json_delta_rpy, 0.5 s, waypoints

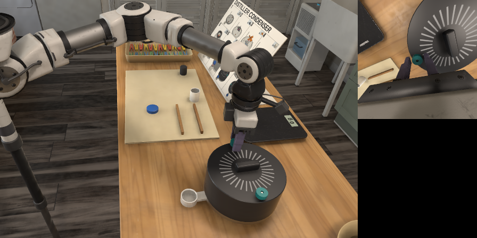R 802 -84 112, 0 0 -100, -16 -99 0, 35. Base. Camera 560 -615 632, 12 77 -63, 99 -12 5

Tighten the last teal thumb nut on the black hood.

{"arm": {"position": {"x": -0.6, "y": 0.0, "z": 0.7}, "rotation": {"roll": 0.1, "pitch": -0.1, "yaw": 62.8}}, "base": {"forward": 0.4, "left": 0.2, "turn_left": 0.0}}
